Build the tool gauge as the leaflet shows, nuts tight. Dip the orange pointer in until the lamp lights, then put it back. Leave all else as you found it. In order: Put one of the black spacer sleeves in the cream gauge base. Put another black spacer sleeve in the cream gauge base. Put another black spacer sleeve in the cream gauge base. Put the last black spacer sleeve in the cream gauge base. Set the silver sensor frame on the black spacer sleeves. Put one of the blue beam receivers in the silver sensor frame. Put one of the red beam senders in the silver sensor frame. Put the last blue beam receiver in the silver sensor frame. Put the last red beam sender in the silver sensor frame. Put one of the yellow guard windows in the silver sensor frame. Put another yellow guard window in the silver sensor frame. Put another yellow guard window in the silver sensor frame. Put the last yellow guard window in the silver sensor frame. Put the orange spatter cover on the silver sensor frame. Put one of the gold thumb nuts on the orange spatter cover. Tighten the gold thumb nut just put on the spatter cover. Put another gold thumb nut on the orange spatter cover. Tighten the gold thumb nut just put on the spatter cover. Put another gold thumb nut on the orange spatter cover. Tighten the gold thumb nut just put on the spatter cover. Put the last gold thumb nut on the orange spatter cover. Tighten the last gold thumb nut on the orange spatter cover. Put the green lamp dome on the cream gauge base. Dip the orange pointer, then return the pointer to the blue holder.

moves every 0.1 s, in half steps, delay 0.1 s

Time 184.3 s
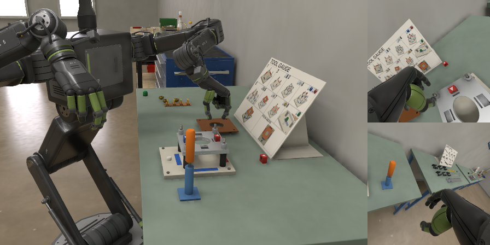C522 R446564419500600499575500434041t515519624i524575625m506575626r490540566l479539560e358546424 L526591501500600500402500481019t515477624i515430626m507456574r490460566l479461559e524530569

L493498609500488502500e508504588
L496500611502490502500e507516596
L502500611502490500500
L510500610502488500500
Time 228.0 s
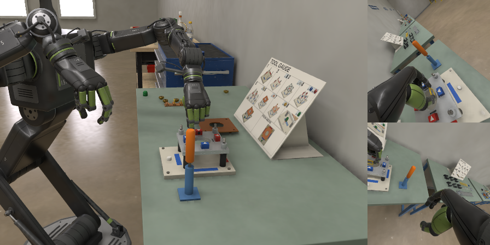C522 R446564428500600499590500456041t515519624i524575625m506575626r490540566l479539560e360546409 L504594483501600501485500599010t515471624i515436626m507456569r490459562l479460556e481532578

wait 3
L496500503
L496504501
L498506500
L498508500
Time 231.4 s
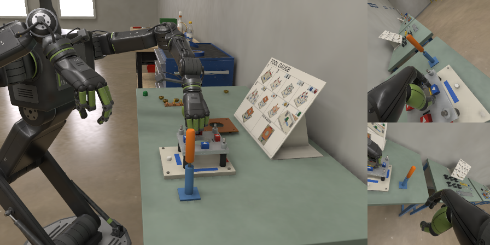C522 R446564428500600499590500456041t515519624i524575625m506575626r490540566l479539560e360546409 L504602483501600501484499599010t515472624i515436625m507456569r490459562l479460556e481536577

Lt500504500i500495500
Lt500508500i500492500m500500501r500500501l500500501
Lt500506500m500500502r500500502l500500502
Li500496500m500501503
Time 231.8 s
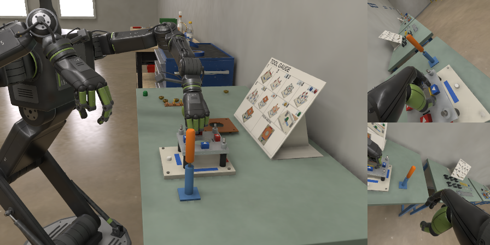C522 R446564428500600499590500456041t515519624i524575625m506575626r490540566l479539560e360546409 L504602483501600501484499599016t515475624i515431625m507456570r490459562l479460556e481536577

Lm500500503r500500502l500500502
L498486502m500500503r500500502
L496464503e496480499
L496452521r500501501l500501501e496470521
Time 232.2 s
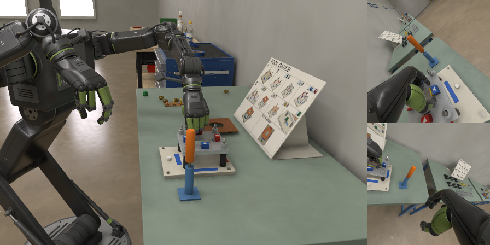C522 R446564428500600499590500456041t515519624i524575625m506575626r490540566l479539560e360546409 L504601483501600501484499599022t515479624i515427625m507457574r490459565l479460558e481535577

L496456556r500501501e500470553
L495468586e500476579
L495484605e496484598
L493494609e492494599
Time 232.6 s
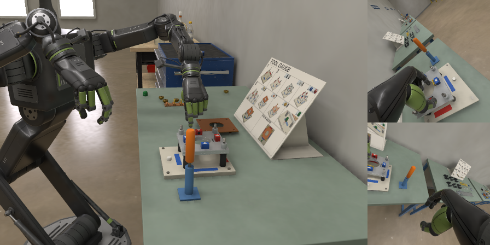C522 R445564428500600499590500456041t515519624i524575625m506575626r490540566l479539560e360546409 L503593496501600500484500599022t515479624i515427625m507457574r490460566l478461559e481529588

L493500607e487500596
L493502607e481508597
L493504605e475510596
L491506607e470516593
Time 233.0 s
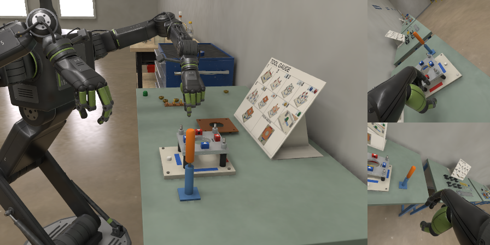C522 R446564428500600499590500456041t515519624i524575625m506575626r490540566l479539560e360547409 L502593519501600500484500599022t515479624i515427625m507457574r490460566l478461559e478528611

L490508610e463524596
L490506612e456524591
L492506609500502502500e449526589
L493506609e446530581
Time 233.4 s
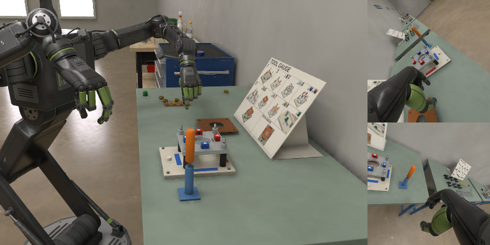C522 R446564428500600499590500456041t515519624i524575625m506575626r490540566l479539560e360547409 L500595543501600500484500599022t515479624i515427625m507457574r490460566l478461559e470532632

L493508609e441534576
L493506609e437532568
L491506607
L491506605
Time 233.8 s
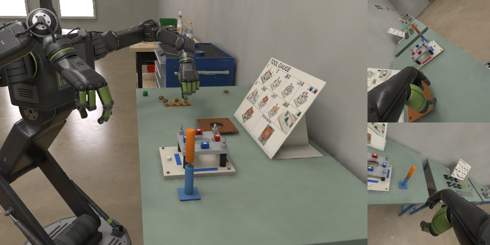C522 R446564428500600499590500456041t515519624i524575625m506575626r490540566l479539560e360547409 L500596564501600500484500599022t515479624i515427625m507457574r490460566l478461559e456540649

L493506607
L493506609
L493506609
L491508607
